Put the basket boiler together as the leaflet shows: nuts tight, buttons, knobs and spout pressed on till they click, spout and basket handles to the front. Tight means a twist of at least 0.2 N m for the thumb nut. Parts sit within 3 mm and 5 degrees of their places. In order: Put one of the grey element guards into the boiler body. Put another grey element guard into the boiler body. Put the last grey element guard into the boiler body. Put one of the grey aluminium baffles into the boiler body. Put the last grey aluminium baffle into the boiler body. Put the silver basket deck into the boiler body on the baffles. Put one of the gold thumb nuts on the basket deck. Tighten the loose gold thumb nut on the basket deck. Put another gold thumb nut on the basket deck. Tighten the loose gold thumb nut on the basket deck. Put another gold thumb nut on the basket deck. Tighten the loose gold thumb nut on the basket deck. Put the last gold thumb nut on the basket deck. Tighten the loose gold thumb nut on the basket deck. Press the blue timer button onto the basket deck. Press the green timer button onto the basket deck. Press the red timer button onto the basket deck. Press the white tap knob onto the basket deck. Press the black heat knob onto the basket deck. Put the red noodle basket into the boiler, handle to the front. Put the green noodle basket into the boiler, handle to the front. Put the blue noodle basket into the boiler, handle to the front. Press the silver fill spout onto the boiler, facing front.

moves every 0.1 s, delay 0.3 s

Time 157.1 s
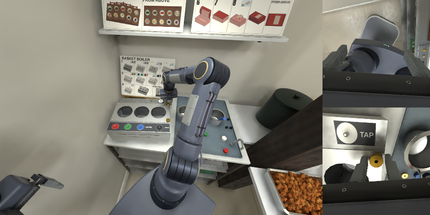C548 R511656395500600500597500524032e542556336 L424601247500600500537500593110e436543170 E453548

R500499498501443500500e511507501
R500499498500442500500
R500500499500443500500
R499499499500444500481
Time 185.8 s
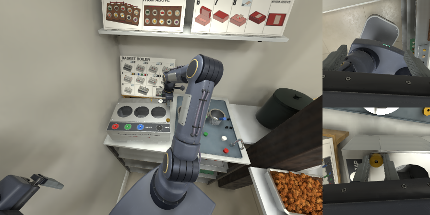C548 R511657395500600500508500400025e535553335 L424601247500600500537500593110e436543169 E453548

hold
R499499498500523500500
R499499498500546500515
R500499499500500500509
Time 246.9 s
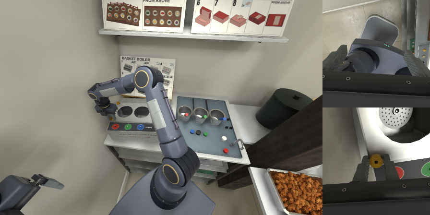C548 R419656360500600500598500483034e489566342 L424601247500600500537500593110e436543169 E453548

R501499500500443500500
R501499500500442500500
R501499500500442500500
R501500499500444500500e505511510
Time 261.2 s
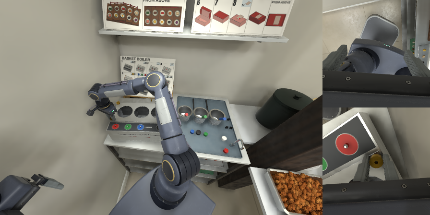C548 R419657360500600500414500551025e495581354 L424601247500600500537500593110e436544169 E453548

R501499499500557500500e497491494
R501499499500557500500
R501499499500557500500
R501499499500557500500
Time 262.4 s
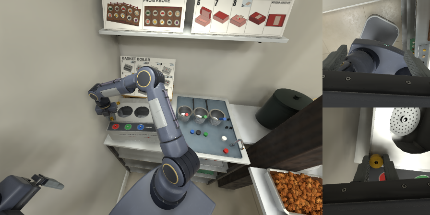C548 R419657360500600500599500510025e490568344 L424602247500600500537500593110e436543169 E453548

R501499500500447500500
R501498500500444500500e506510511
R501498500500442500500
R501499500500442500500
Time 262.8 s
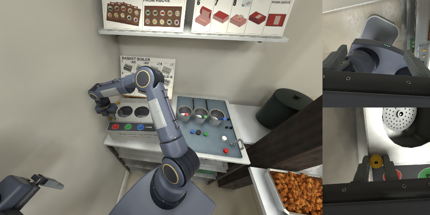C548 R419657360500600500600500503025e490567343 L424601247500600500537500593110e436544169 E453548

R501500499501443500500
R501499499501442500500e505511509
R500499498500442500500
R500500499500443500500
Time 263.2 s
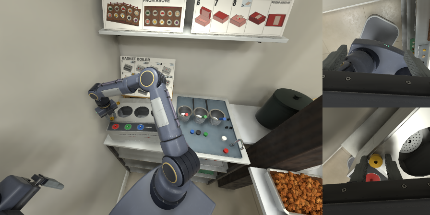C548 R419657361500600500558500582033e492571347 L424601247500600500537500593110e436544169 E453548

R501500500500443500500
R501500500500444500500e504512508
R501499499500444500500
R500499499500443500500
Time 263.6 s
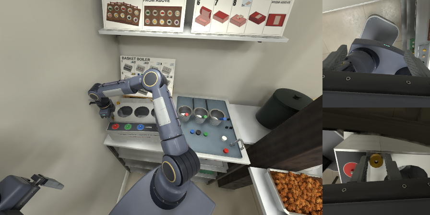C548 R419657360500600500477500597033e494575350 L424601247500600500537500593110e436544169 E453548

R501499499500442500500e502512507
R500500500500443500481
R501499500501444500500
R501499499501452500500
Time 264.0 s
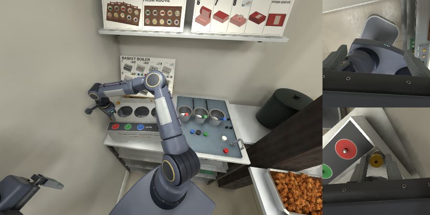C548 R419656360500600500413500549033e495579353 L424601247500600500537500593110e436544169 E453548

R501499499500489500500e501504502
R501499499500530500500
R501499499500553500500
R501499499500558500500e497491495
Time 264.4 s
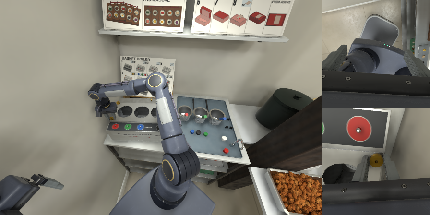C548 R419656361500600501402500480025e496583355 L424601247500600500537500593110e436544169 E453548

R501499499500557500500
R501499499500557500500
R501499499500557500500
R501499499500557500500e497491494
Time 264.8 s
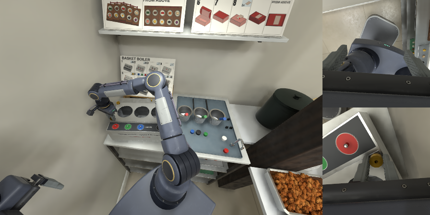C548 R419657361500600500414500551025e495580354 L424601247500600500537500593110e436544169 E453548

R501499499500557500500
R501499499500557500500
R501499499500556500500e496492493
R501499499500557500500
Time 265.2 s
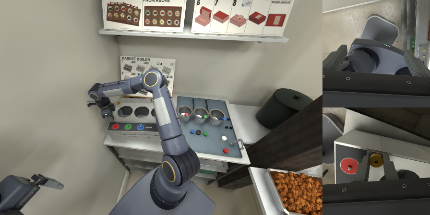C548 R419657360500600500481500598025e494576351 L424601247500600500537500593110e436544169 E453548

R501499499500556500500
R501500499500557500500e494492492
R501500499500556500500
R501500499500558500515
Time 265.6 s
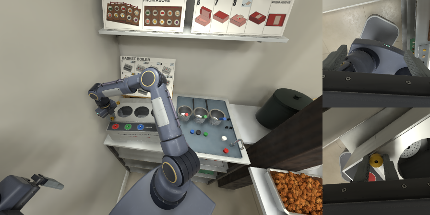C548 R419657360500600500559500580025e492572348 L424601247500600500537500593110e436544169 E453548

R501500499500557500508e494493492
R502500499500549500500
R501499500500511500500
R501499500500469500500
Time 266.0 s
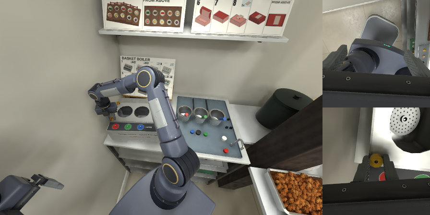C548 R419657360500600500599500511025e490568344 L424601247500600500537500593110e436543169 E453548

R501500500500447500500
R501499499500443500500e506510510
R501499499501443500500
R501499500501442500500
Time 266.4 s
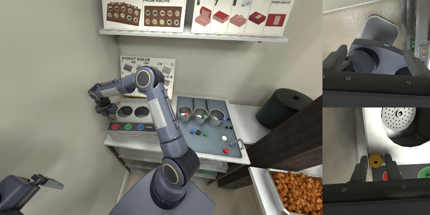C548 R420657360500600500599500512033e490567343 L424601247500600500537500593110e436544169 E453548

R500499500500443500500e504511510
R501499500500443500500
R501500500500444500500
R500500499500444500500e503512508
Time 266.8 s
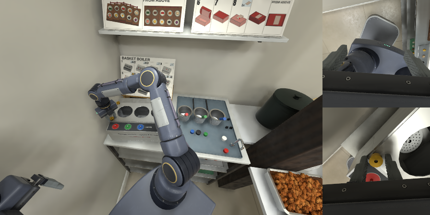C548 R420657360500600500557500582033e492571347 L424601247500600500537500593110e436544169 E453548

R500499500500442500500
R500499500500443500500
R501499499500444500500e503511507
R501499499500443500500
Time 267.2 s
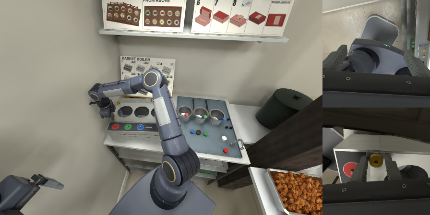C548 R419657360500600500478500597033e494575351 L424601247500600500537500593110e436543169 E453548

R501500499500443500500
R500500499501442500481e502512507
R501500499501443500500
R501500500500446500500
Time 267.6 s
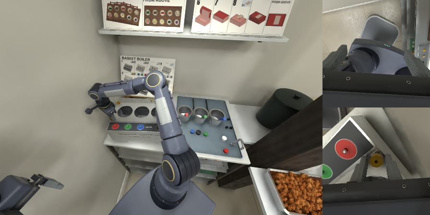C548 R420657361500600500419500558033e495580354 L424601247500600500537500593110e436544169 E453548

R501499500500466500500
hold
hold
hold
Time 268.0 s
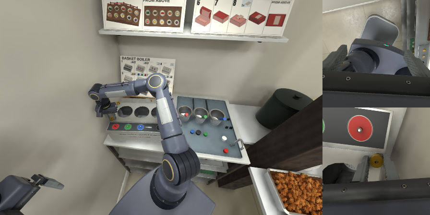C548 R419657361500600500404500473025e496584356 L424601247500600500537500593110e436543169 E453548

R501499499500500500500
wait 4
R502499499
hold
hold
R502499499500523500500
R502499499500547500500e499494497
R502499499500556500500
R502499499500557500500
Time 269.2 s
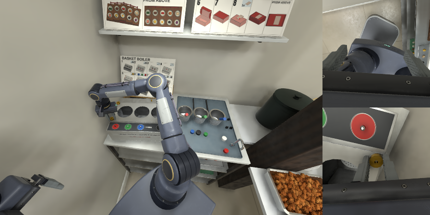C548 R419657361500600500405500469024e497584356 L424601247500600500537500593110e436544169 E453548

R502499499500558500500
R501499499500558500500e497492494
R501499499500557500500
R501499499500558500500
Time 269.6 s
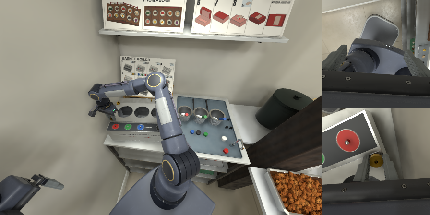C548 R420657361500600500405500531024e496581354 L424601247500600500537500593110e436544169 E453548

R501500500500558500500e495490493
R501500500500557500500
R501500500500557500500e495492493
R501500500500556500500
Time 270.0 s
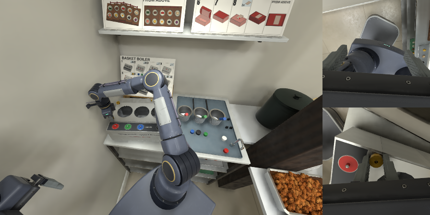C548 R419657360500600500470500595024e494576351 L424601247500600500537500593110e436544169 E453548

R501499500500558500500
R501499499500557500500e494492492
R501499499500557500500
R501499499500557500514
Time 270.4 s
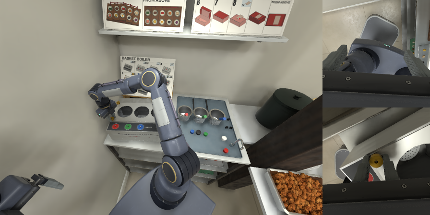C548 R419657360500600500550500586024e492572348 L424601247500600500537500593110e436543170 E453548

R502499500500557500508e494492492
R502499500500549500500
R502499500500512500500
R501499500501468499500
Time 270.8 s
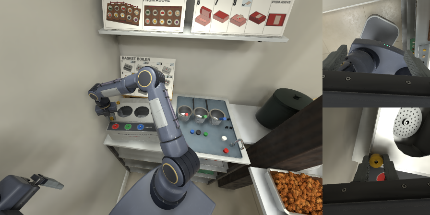C548 R419657360500600500598500520024e490568344 L424601247500600500537500593110e436543169 E453548

R501499499500446500500
R500499498500443500500e506511511
R501500499500443500500
R500501499500443500500
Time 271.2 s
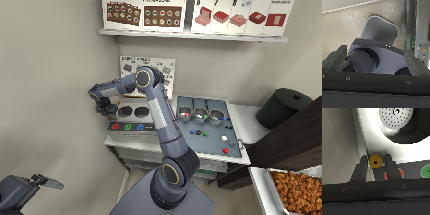C548 R419657361500600500600500502032e489568343 L424601247500600500537500593110e436544169 E453548

R500499499500443500500
R501499500500442500500e505511510
R501499500500443500500
R501499500500443500500
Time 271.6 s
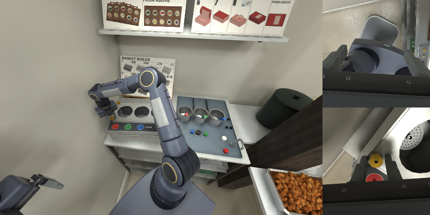C548 R419657360500600500566500575032e492571347 L424601247500600500537500593110e436544169 E453548

R500498500500444500500e504511507
R500498499500443500500
R501499500500443500500
R501500499500442500500e504511507
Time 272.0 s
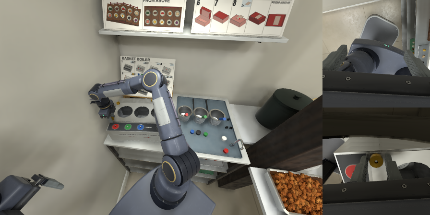C548 R419657360500600500488500599032e494576351 L424601247500600500537500593110e436544169 E453548

R502501499500443500500
R502500498500443500481
R501499499500443500500e504511506
R501499499500450500500
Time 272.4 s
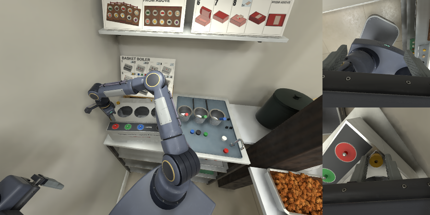C548 R419657361500600500418500558032e495580354 L424601247500600500537500593110e436544169 E453548

R501500499500489500500
R502500499501532500500
R502500500501552500500e499492496
R502500500500558500500
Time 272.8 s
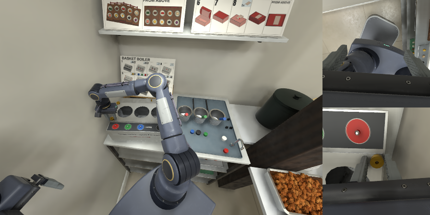C548 R419657360500600500402500482026e496584356 L424601247500600500537500593110e436544169 E453548

R502500500500559500500
R502499500500559500500
R502500500500558500500e497492494
R502500500500558500500
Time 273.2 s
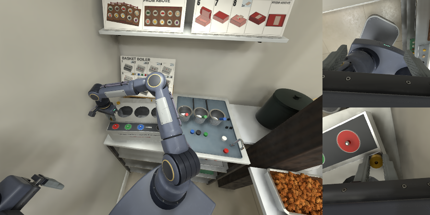C548 R419657360500600500408500540023e496581355 L424601247500600500537500593110e436544169 E453548

R503500499500559500500
R503500499500558500500
R503500499500559499500e495492494
R503500499500559499500
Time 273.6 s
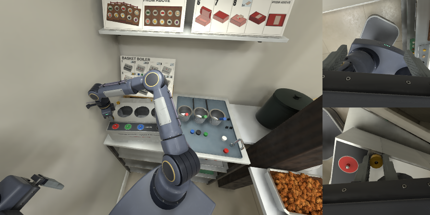C548 R419657360500600500459500591023e494577352 L424601247500600500537500593110e436544169 E453548

R503500499500558500500
R503500499500558500500
R503500499499558500500
R501499499500491500500
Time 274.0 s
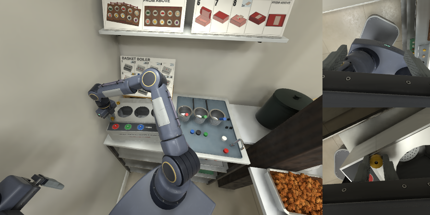C548 R419657360500600500549500587023e493573348 L424601247500600500537500593110e436544169 E453548

R500499501
hold
hold
hold
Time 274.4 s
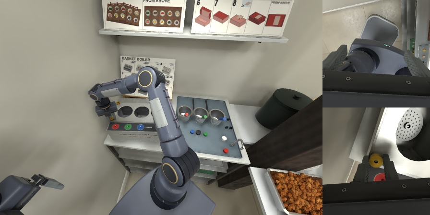C548 R419657361500600500585500553024e491570346 L424602247500600500537500593110e436544170 E453548

R500499500500523500500e499499499
R501499500500547501500
R501499499500500500500
R501499499
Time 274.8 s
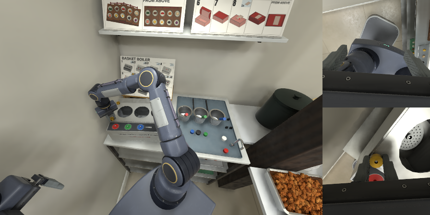C548 R419657361500600500575500566023e491570346 L424601247500600500537500593110e436544170 E453548

hold
hold
hold
R500499500500501500490
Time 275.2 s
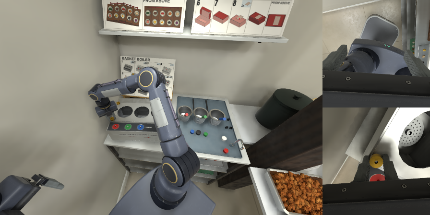C548 R419658360500600500583500556024e491570346 L424602247500600500537500593110e436544170 E453548

R500499500500505500500
R501499500500510500500
R501499499500500500500
R501499499
hold
